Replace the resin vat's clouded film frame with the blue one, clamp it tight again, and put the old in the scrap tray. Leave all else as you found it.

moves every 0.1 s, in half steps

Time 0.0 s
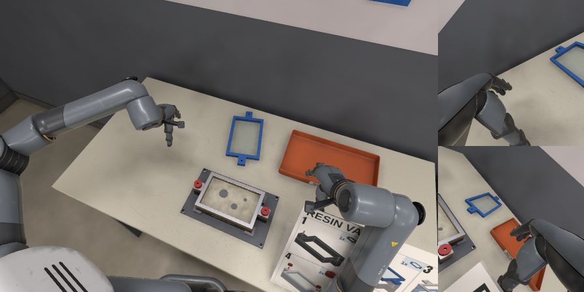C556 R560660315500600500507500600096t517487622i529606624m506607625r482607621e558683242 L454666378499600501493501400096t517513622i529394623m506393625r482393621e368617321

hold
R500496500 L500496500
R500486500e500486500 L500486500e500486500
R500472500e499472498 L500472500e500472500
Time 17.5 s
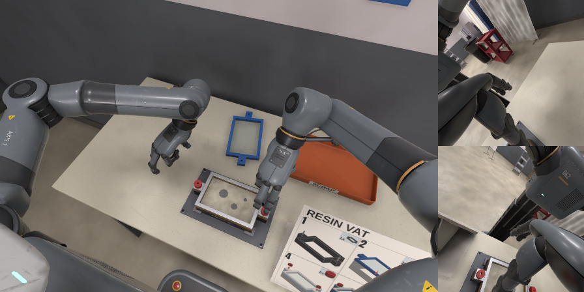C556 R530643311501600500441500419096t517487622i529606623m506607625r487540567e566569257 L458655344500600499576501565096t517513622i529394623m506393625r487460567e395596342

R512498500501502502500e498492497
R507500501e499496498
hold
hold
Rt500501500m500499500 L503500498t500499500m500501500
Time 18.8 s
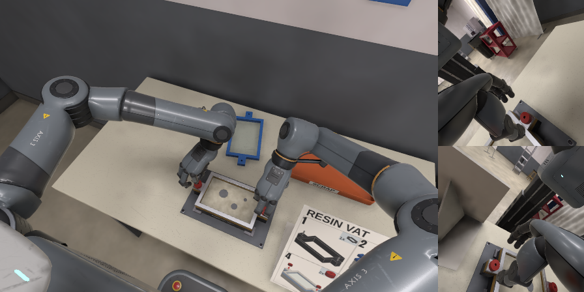C556 R531671312500600499441499419057t517509624i527583625m506583625r487540567e565580265 L475673338499600498572502569057t517491624i527417625m506418625r487460567e415596342

R500550496t500501500i500498500m500498500r500500499 L500532496t500499500i500502500r500499500
R501514497t500503500i500496500m500496500r500499500 L501508497t500497500i500504500m500503500
Rt500508499i500495499m500494499r500500499 Lt500492499i500505499m500506499
Rt502527495i499487498m500487497r500500498 Lt502473495i499513498m500513497r500500497
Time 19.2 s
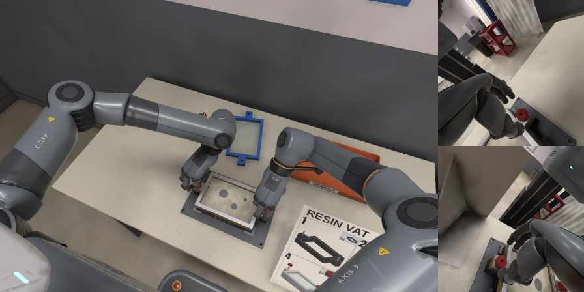C556 R531678312500600500442500419047t517515624i526578625m506578624r487540566e565583267 L475678337500600499572501569047t517485624i526422625m506421624r487459567e415599342

Rt500501500i500499500m500499500r500500501 L498500501t500499500i500501500m500501500r500501500
R500500500i500503501m500504501 Li500497501
Lm500494502r500500502
L498500501
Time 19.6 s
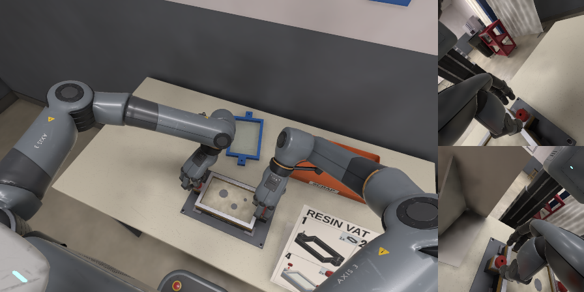C556 R531678312500600500442500419043t517518624i526577625m506577624r487540567e565583267 L475678337500600499572501569043t517482624i526423625m506423624r487460566e415599342

Lm500499500
hold
L500500500
hold
R498508501 L500508500
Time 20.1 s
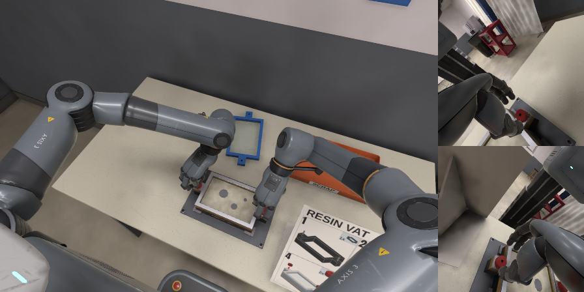C556 R531678312500600500442500419045t517516624i526578625m506578624r487540567e565583267 L475678337500600499572501569045t517484624i526422625m506422624r487460567e415599342

R496524500 L496524498
R496534498 L496534498
R499534498 L498536501
R500530500 L501530502
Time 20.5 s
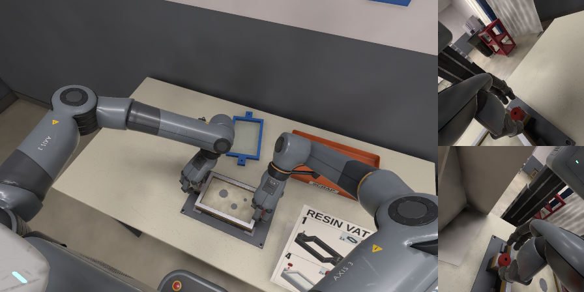C556 R531684312500600500442500419045t517516624i526578625m506578624r487540567e564587269 L474684337500600498572501569045t517484624i526422625m506422624r487460567e416602342

R499526498 L500526500
R499518498 L499516498
L499508498
hold
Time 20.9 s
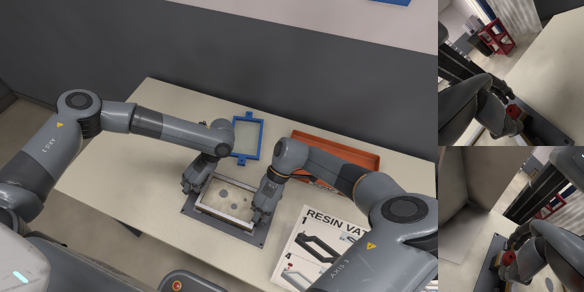C556 R531688312500600500441500419045t517516624i526578625m506578624r487540567e564589270 L474688337500600499572501569045t517484624i526422625m506422624r487460567e416605341

hold
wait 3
R500500500 L499498498
hold
hold
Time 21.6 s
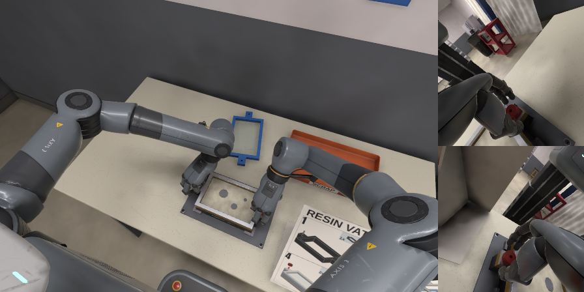C556 R531688312500600500442500419045t517516624i526578625m506578624r487540567e564589270 L474688337500600499572501569045t517484624i526422625m506422624r487460567e416604341

hold
R500500500500498500500t500507500i499494500m500495500 L500500500500498500500t500494500i499506500m500505500
Rt500512500i499488500m500489500 L500500500500496500500t500488500i499512500m500511500
R498500501500496500500t500513500i499487500m500488500 L500500500500496500500t500488500i499513500m500512500
R498500501500496500500t500511500m500488500 L500498500500496500500t500489500m500512500
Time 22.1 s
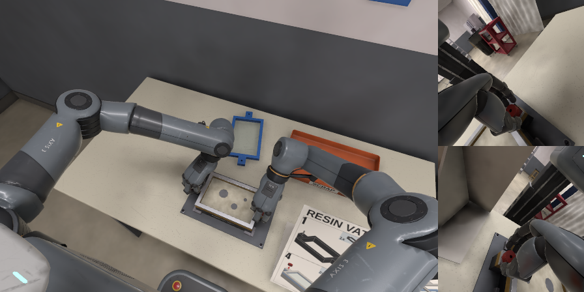C556 R531688312500600500443500418026t517526624i525567625m506569625r487540567e564589270 L474688337500600499571501571026t517474624i525433625m506431625r487460567e416605341

R498498501500494500500t500498500i499494500m500495500 L500498500500494500500t500497500i499506500m500505500
R498498501500484500500i500498500 L498500501500484500500t500501500i500502500m500500499
R498500501500446500500t501512497i499493498m500495498r500501498 L497500499500446500500t501489496i499507498m500505497r500500498e472498504
R501500502500406500500t502526492i499488495m500490495r500500497 L497500499500406500500t503476492i499512496m500511495r500500497
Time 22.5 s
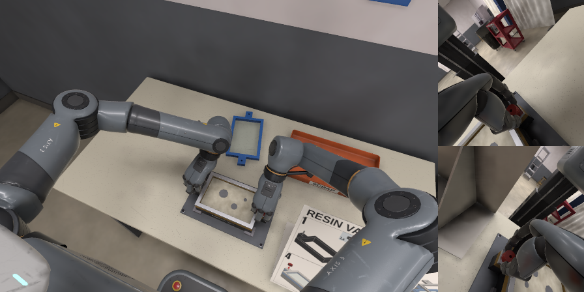C556 R531688312500600500460500408021t517526624i525563625m506564625r487540567e561589273 L474688337500600499556501583020t516473624i525437625m506435624r487460567e413604342

R500500504500388500500t503534487i499483493m500486493r500500497e453476547 L497500499500388500500t504471489i499513495m500513495r500500497e422494505
R498500504500384500500r500500497 L499498498499384498500t503476492m500510496r500500497
R497498502500384500500m500484493r500500497 L501498497501386497500t504474490i499514495m500512495r500500497e407486495
R498500501502386499500t502530488i499483494r500500497 L501498497502388499500t504472488i499515494m500513494r500500497
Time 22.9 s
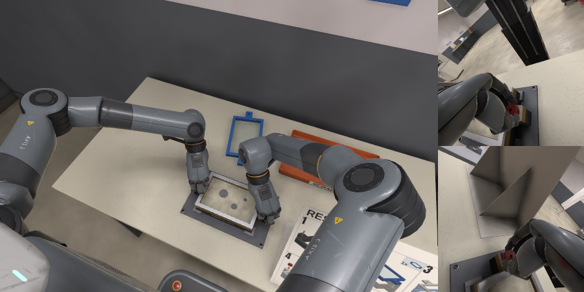C556 R530688313499600500543500410017t518530623i525562624m506564624r487540563e552583281 L474688336501600500474500597017t516471623i525437625m506436624r487459562e395603342

R498500501502390499500r500500497 L501500497500390500500r500500497e419464486
R498500501499394498500 L502500499499394498500t504472489r500500497
R497500499499414498500r500501497 L502498499501414497500m500513495
R497500499500438500500 L502498499501438497500r500499498e479456491
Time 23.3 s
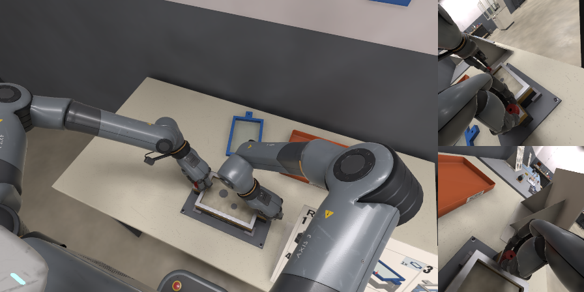C556 R530688314500600500593500463017t517529623i525562624m506564624r487541559e548576283 L475688336501600500415500553017t516470623i525438624m506436623r487459559e381595338

R499500498500452500500 L503500501502454499500
R499500498500456500500r500501498 L501500502500458500500t505473490i499514495r500499498
R499500498500458500500 L502498499500458500500t504479493i499511497m500509497r500499498e474504491
R500500500500452500500e493476495 L502500499500452500500t503480494i499510497r500499499e452554484
